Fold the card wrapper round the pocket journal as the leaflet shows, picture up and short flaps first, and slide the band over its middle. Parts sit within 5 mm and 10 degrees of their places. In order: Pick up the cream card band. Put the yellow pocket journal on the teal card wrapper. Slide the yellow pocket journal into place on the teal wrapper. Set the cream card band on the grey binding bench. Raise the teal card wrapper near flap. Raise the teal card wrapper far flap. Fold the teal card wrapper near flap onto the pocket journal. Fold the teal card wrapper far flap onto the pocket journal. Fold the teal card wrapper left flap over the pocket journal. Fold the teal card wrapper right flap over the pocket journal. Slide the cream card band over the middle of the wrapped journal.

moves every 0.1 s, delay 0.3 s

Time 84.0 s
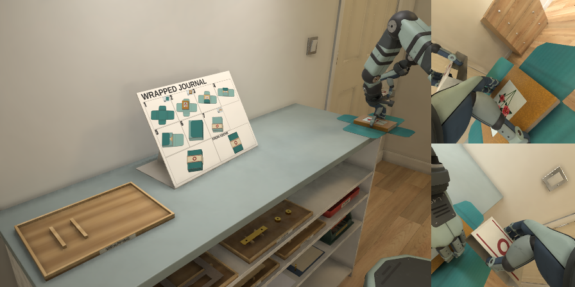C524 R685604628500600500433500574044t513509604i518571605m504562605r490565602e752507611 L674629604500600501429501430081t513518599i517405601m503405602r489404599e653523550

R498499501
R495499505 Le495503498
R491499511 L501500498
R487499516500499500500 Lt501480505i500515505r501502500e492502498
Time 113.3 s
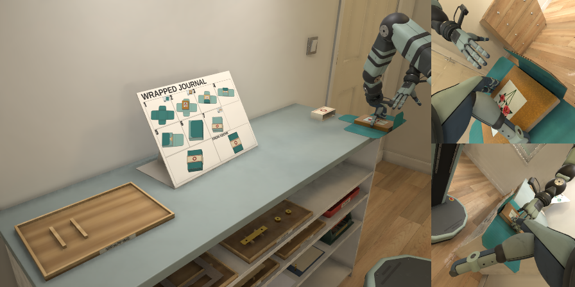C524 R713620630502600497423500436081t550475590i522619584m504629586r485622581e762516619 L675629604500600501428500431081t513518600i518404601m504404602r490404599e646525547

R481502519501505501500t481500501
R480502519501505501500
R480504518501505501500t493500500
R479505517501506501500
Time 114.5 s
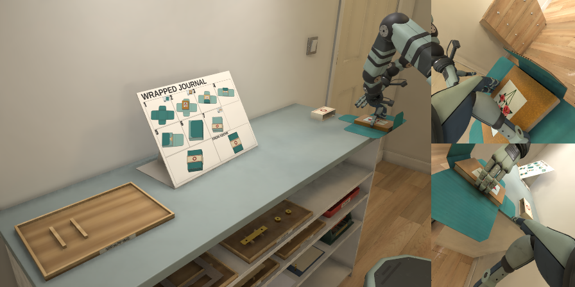C524 R688629653500600500409500458081t514474596i522619583m504629586r485622581e748533629 L675629604500600501428500431081t513518600i518404601m504404602r490404599e646525547

R492520493
R493514493
R495508495
R497503496
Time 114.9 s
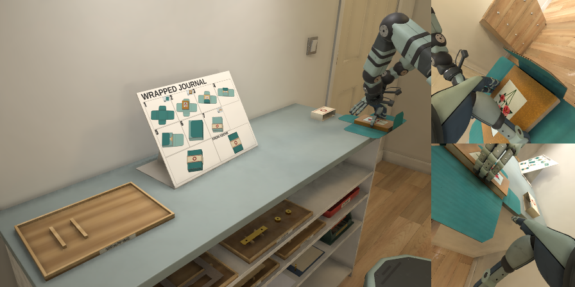C524 R683638652500600500409500459081t514474596i522619583m504629586r485622581e743540631 L675629604500600501428500431081t513518600i518404601m504404602r490404599e646525547

hold
hold
hold
hold
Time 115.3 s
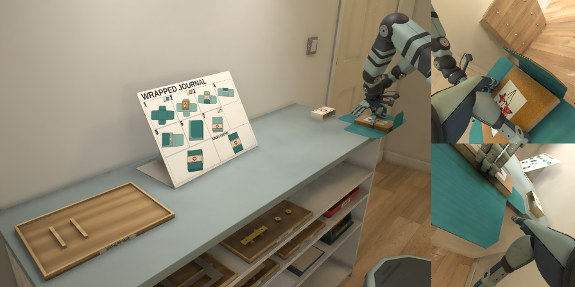C524 R681642650500600500409500459081t514474596i522619583m504629586r485622581e741543632 L675629604500600501428500431081t513518600i518404601m504404602r490404599e646525547

R499499498
R497499496501500500500
R495498494
R494498493
R493498492
R493499492
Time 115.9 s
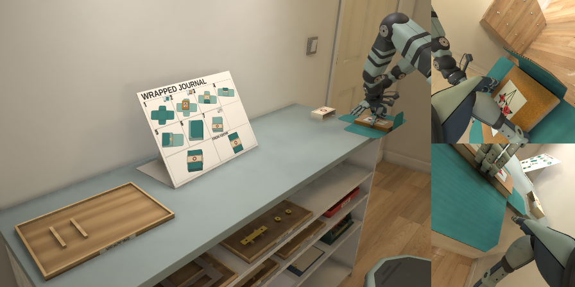C524 R681642649500600500409500459081t514474596i522620583m504629586r485622581e740542632 L675629604500600501428500431081t513518600i518404601m504404602r490404599e646525547

R492498493
R494495496
R497492498
R499490499 Lt501477505m499506501
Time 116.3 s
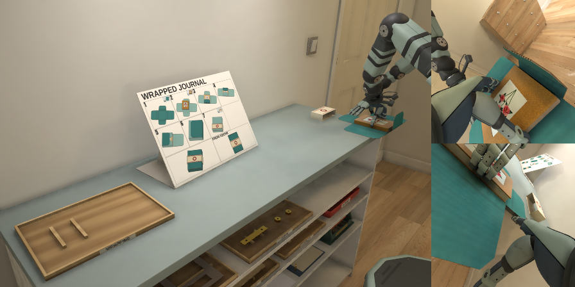C524 R678641647500600501409500459081t514474596i522620583m504629586r485622581e739542631 L675629604500600501428500431081t513518600i518404601m504404602r490404599e646525547

R499489499
R498489499
R498489498e504496499
R499489497
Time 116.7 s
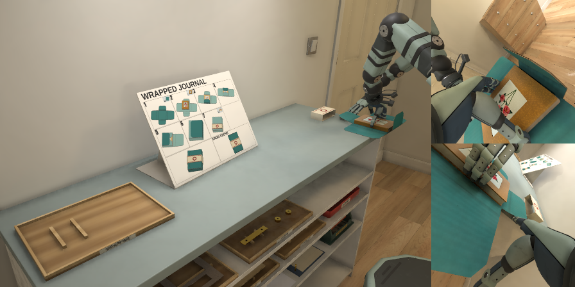C524 R676638646500600500409500459081t514474596i522619583m504629586r485622581e738540630 L675629604500600501428500431081t513518599i518404601m503404602r490404599e646525547

R500489496 Lt499478506i500513505
R500490495
R499492495
R499494495 Lt498477505
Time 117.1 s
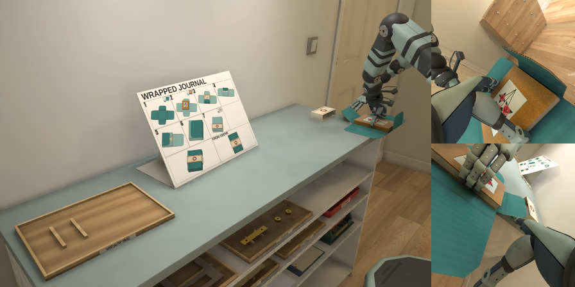C524 R676634646500600501409500459081t514474596i522619584m504629586r485622581e740537630 L675629604500600501428500431081t515517600i518404600m503404602r490404599e646525547

R500496496
hold
hold
Lt497478505m501506501
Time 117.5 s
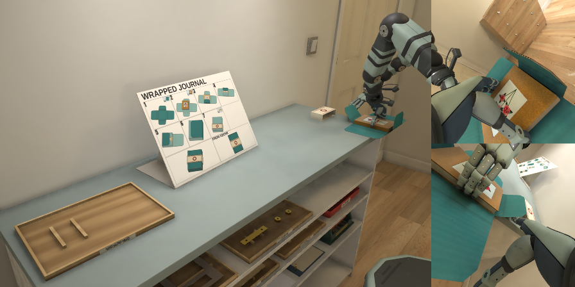C524 R676631644500600500409500460081t514474596i521619584m504629586r485622581e740534629 L675629604500600501428500430081t514518600i517404601m503405602r490404599e646525547

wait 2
R500498498 Lt496478505
R501497498
R502496497500499500500
R503494496
R504493496500498500500
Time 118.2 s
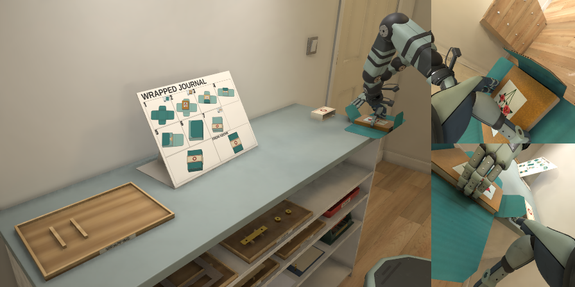C524 R676631644500600500409500459081t514474596i521619584m504629586r485622581e741534629 L675629604500600501428501430081t514517599i517403601m503404602r490404599e646525547

R504492497500497500500
R504491496500496500500
R504492496500495500500
R504493495500495500500
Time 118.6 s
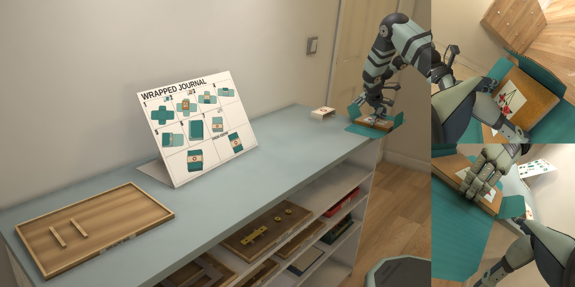C524 R677629643500600500409500458081t514474596i522619584m504629586r485622581e742532628 L675629604500600501428501430081t513517599i518403601m503404602r490404599e646525547

R504494494500494500500
R505494493500494500500
R505495493501494500500
R504496493503492502500
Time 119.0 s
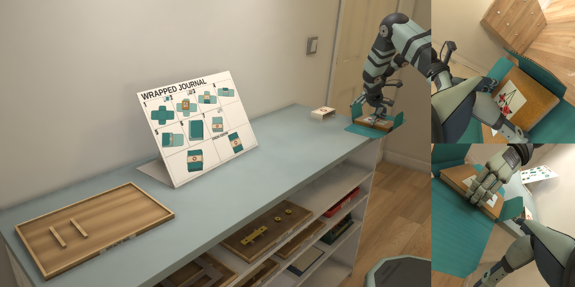C524 R679626642500600500412500452081t514474596i522619583m504629586r485622581e743530627 L675629604500600501428501430081t513517599i518403601m503404602r490404599e646525547

R503498492504489503500
R502500493506488504500
R501502493507488505500
R503504493506491505500
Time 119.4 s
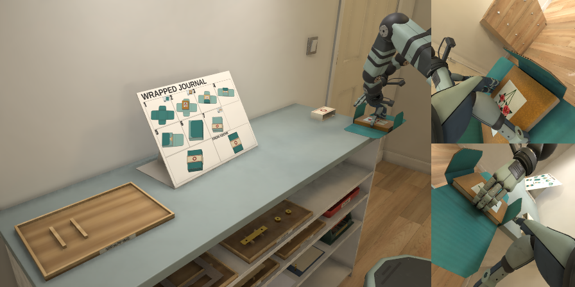C524 R681624640499600502417500444081t514474596i522619583m504629586r485622581e743528626 L675629604500600501428501430081t513517599i518403601m503404602r490404599e646525547

R504506493505495505500
R504507494504498504500
R504507495504499503500
R504506495504500503500
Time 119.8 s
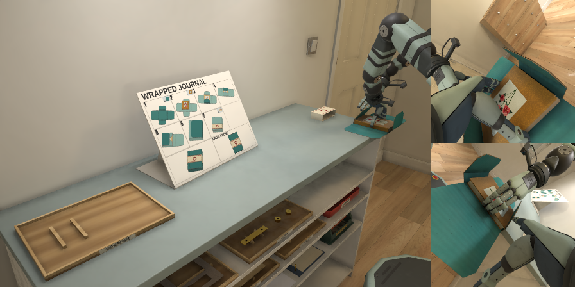C524 R681625638491599510427500431081t514474596i520620583m504629586r485622581e743526625 L675629604500600501428501430081t513517599i518403601m503404602r490404599e646525547

R503505496503500503500
R502504497502500502500
R501503497502500501500
hold
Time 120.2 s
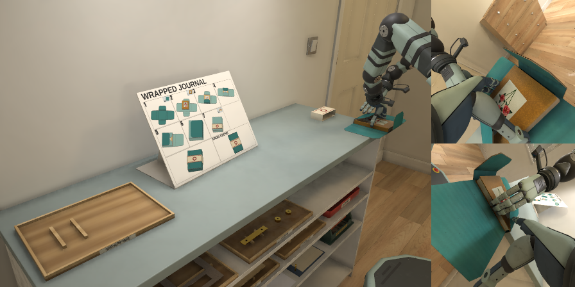C524 R683628636485598515428500430081t514474596i520620583m504629586r485622581e744526626 L675629604500600501428501430081t513517599i518403601m503404602r490404599e646525547

R500500499
hold
hold
R499497500499500499500
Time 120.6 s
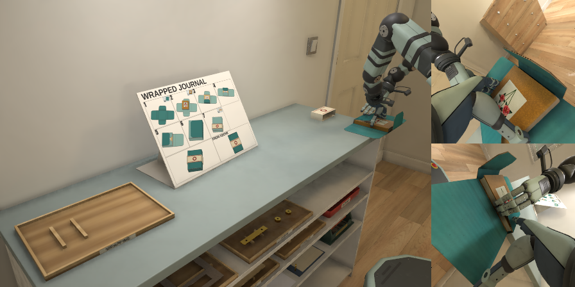C524 R683629635483597517428500430081t514474596i521620582m504629586r485622581e745527626 L675629604500600501428501430081t513517599i518403601m503404602r490404599e646525547

R498494501498500497500
R497490503496501495500
R496487505494502493500
R495486507493505493500
R495487507493509494500
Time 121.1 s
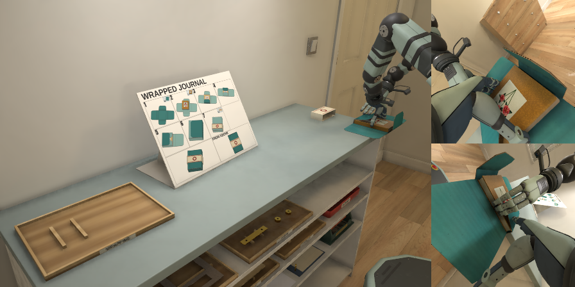C524 R683628636486598515428500431081t514474596i522620582m504629586r485622581e744526625 L675629604500600501428501430081t513517599i518403601m503404602r490404599e646525547

R496489507494512495500
R497491507495514496500
R498492506496515498500
R500492504497515499500
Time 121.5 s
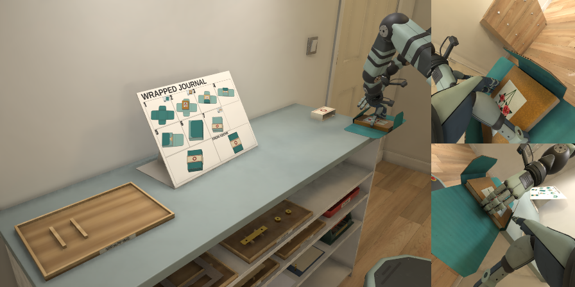C524 R681623639495600507423500436081t514474596i522620583m504629586r485622581e743526625 L675629604500600501428501430081t513517599i518403601m503404602r490404599e646525547

R501492501499516499500
R501492499500516500500
R501491499500516500500
R502491500500516500500e512494497
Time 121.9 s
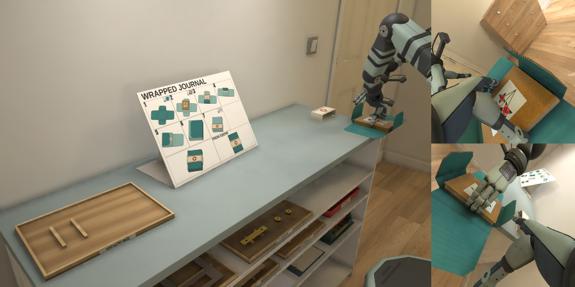C524 R681620641500600501411500454081t514474596i522620583m504629586r485622581e746525625 L675629604500600501428501430081t513517599i518403601m503404602r490404599e646525547

R502493500500514500500
R502494500500512500500
R501495499501509500500
R500497499501505500500
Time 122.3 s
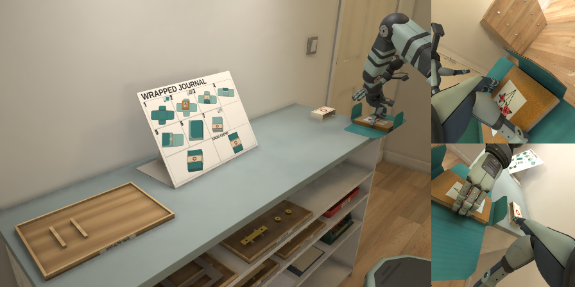C524 R682616642500600500402500480081t514474596i522620583m504629586r485622581e752521623 L675629604500600501428501430081t513517599i518403601m503404602r490404599e646525547

R500498499500502500500
hold
hold
hold
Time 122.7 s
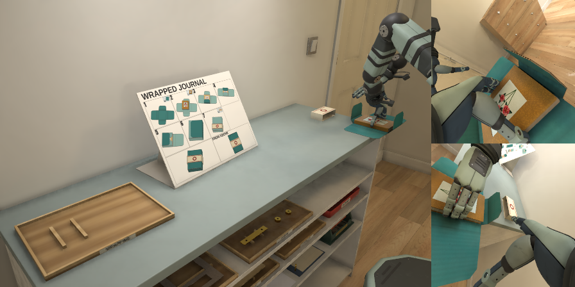C524 R682615642500600501400500490081t514474596i522620583m504629586r485622581e753519622 L675629604500600501428501431081t513517599i518403601m503404602r490404599e646525547

hold
L499501498t499478506i501513505m500507502r500503501
L498501497
L496501495
L494501493
L492502491
L490501490
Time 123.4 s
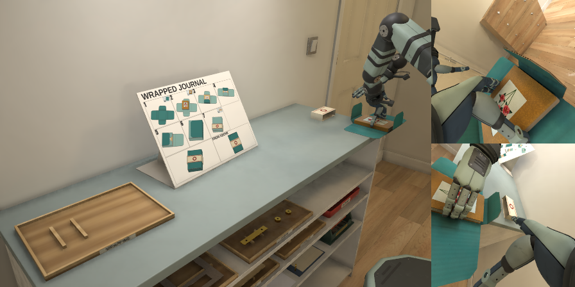C524 R682615642500600500400500491081t514474596i522620583m504629586r485622581e753519622 L675629604500600501428501431081t513517600i518403601m503404602r490404599e646525547

L489501489
L489501489
L489501489500499500500
L489501489t501479505
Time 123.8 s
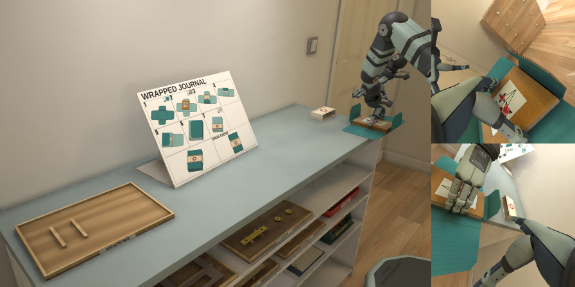C524 R682615642500600500400500491081t514474596i522620583m504629586r485622581e753519622 L671629601500600501428501431081t512517600i518403601m504404602r490403599e643524545

L489501489
L489501489
L490501490
L491501491
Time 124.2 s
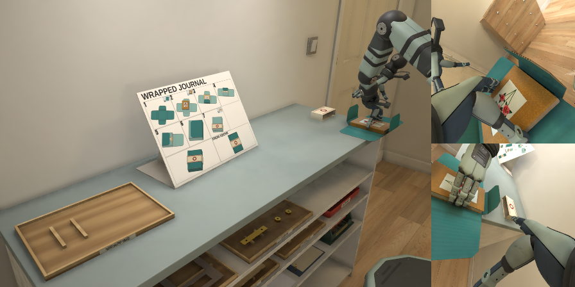C524 R682615642500600500400500491081t514474596i522620583m504629586r485622581e753519622 L667629597500600501429501430081t513517600i518403600m504404602r490403599e641523543

L493501492
L495501494
L496501495t499479505i499514504
hold
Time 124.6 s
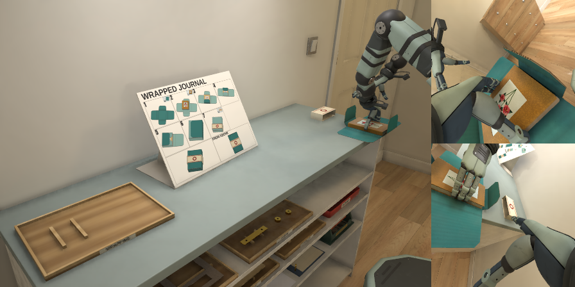C524 R682615642500600500400500491081t514474596i522620583m504629586r485622581e753519622 L664629594500600501428501430081t513517600i518403600m504404602r490403599e639522541

hold
hold
Lt500483505i500510504m500506501r500503501
Lt500495502i500503502m500502501r500501500
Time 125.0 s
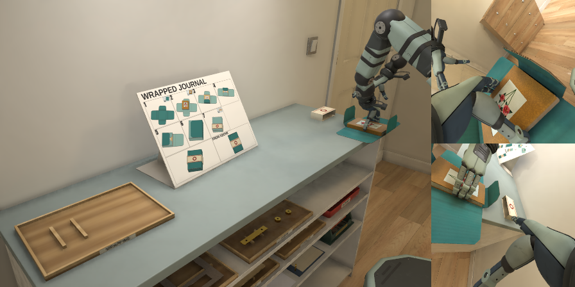C524 R682615642500600500400500491081t514474596i522620583m504629586r485622581e753519622 L663629593500600501428500430081t513517600i518404600m503404602r490404599e638522540

Lt500501500i500499500m500499500r500499500
Lr500499500
Lt499500499i500500499m500499499r500499499
Lt498500499i500500499m500499499r500499499
Lt503503498i500498498m500497498r500497497
L500500499t502508495i500494495m500493495r500493495
Lt499508494i500491492m500492493r500492494
Lt498505496i500494495
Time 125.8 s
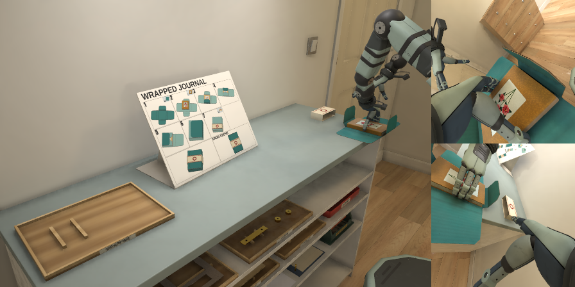C524 R682615642500600500400500491081t514474596i522620583m504629586r485622581e753519622 L663629593500600501429500430081t513519598i518401598m503401601r489401597e638522540

Li500498498
Li500501501
hold
hold
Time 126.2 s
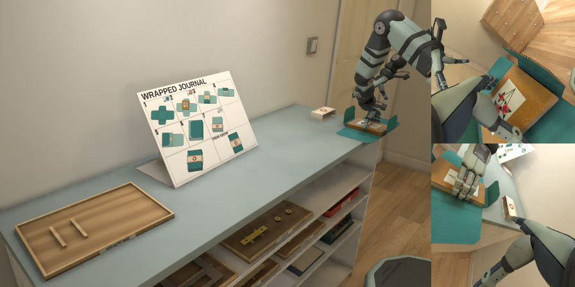C524 R682615642500600500400500491081t514474596i522620583m504629586r485622581e753519622 L663629593500600501429500430081t513527593i518393592m503394595r489394592e638522541

L500496498m500501500
L500492498
L499486497
L496482495
L491484488
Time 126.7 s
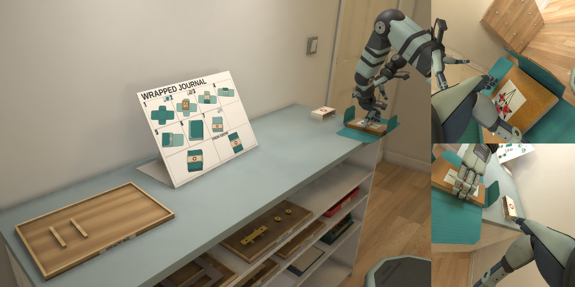C524 R682615642500600500400500491081t514474596i522620583m504629586r485622581e753519622 L663628593500600501428500430081t513527593i518394593m503393594r489393591e638522540

L485489481500499500500
L481492476
L480493474
L480495474
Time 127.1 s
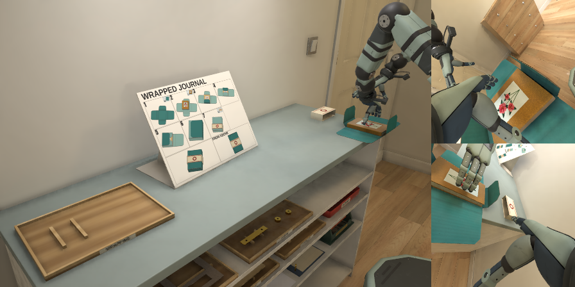C524 R682615642500600500400500491081t514474596i522620583m504629586r485622581e753519622 L660622590500600501429500430081t513527593i518394593m503394594r489393591e638517536

L480497475
L480499475
L480501475
L480502475
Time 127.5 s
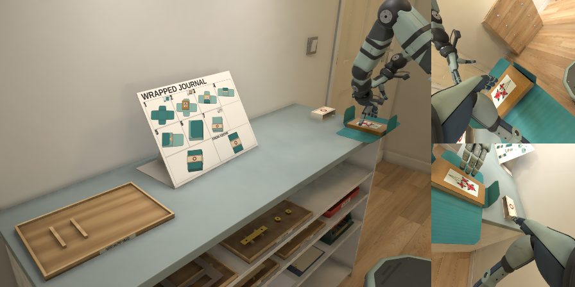C524 R682615642500600500400500491081t514474596i522620583m504629586r485622581e753519622 L650619578500600501429501429081t513527593i518394593m503394594r489393591e633512526

L479501475
L481501477
L484501481
L490500487
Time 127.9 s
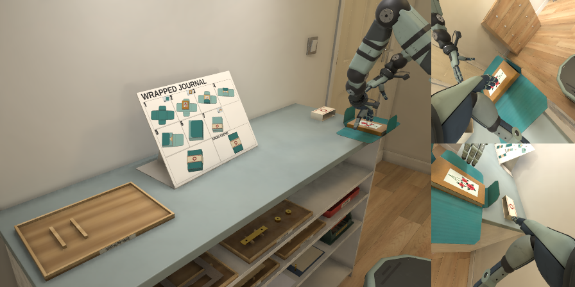C524 R682615642500600500400500491081t514474596i522620583m504629586r485622581e753519622 L643620569500600501429501429081t513527593i518394593m503394594r489393591e629512520

L494500492
L498500495
hold
L500499499
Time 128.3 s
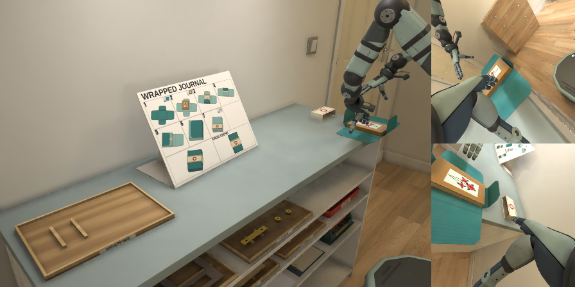C524 R682615642500600500400500491081t514474596i522620583m504629586r485622581e753519622 L637620562500600501429501429081t513527593i518394593m503394594r489393591e626512515

hold
hold
Lt514491505i501497499m500498500
Lt540467506i502493495m500492500r499497499
Lt554440494i503491494m500487498r498495498
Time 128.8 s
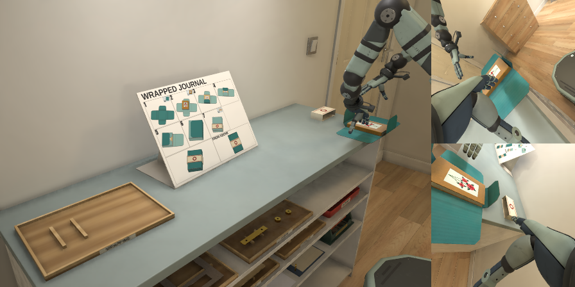C524 R682615642500600500400500491081t514474596i522620583m504629586r485622581e753519622 L636620561500600501429500429081t513527593i518394593m503394594r489393591e626512514

Lt540420476i504491492m500484495r497489494
Lt503419465i503493493m500487493r497489492
Lt479440472i502495495m500494496
Lt477468485m500497497
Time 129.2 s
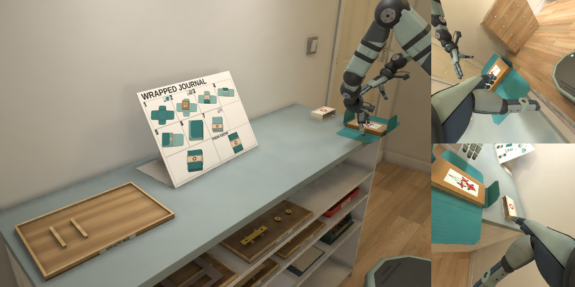C524 R682615642500600500400500491081t514474596i522620583m504629586r485622581e753519622 L636620561500600501429500429081t562486595i520386588m503382593r488389589e626512514

Lt489490494i500499499
Lt493497500
Rt500502501i499497503m500498502r500500501
Rt499506504i498487512m500489509r501495505
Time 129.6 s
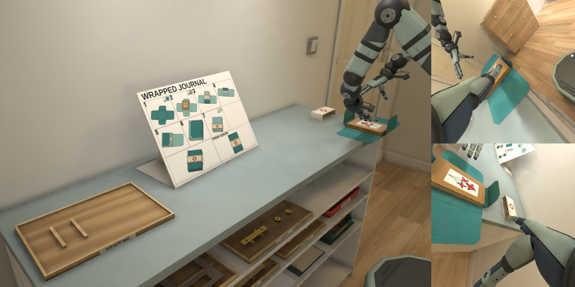C524 R682615642500600500400500491081t514474596i522620583m504629586r485622581e753519622 L636620561500600501429500429026t552415562i523379581m503372587r486379582e626512514

Rt499511506i497481515m500479515r502487512
Rt498513506i497477515m500469516r503480515
Ri498483509m500472510r503478513
Rr502485508
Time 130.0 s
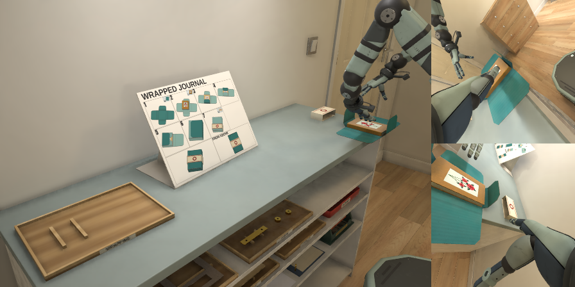C524 R682615642500600500400500491081t514479599i521610592m504622592r486619585e753519622 L636620561500600501429500429025t547413562i523380581m503372586r486379582e626512514

Rr501488505
hold
B499500500
B491500500
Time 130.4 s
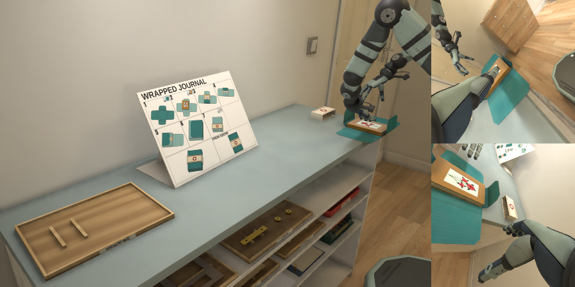C524 R682615642500600500400500491081t512489603i518589604m504591605r489596600e753519622 L636620561500600501429500429025t547413562i523380581m503372586r486379582e626512514

B476500500
L503498497500499500500 B461500500
Lr500499500 B451500500
B450500500
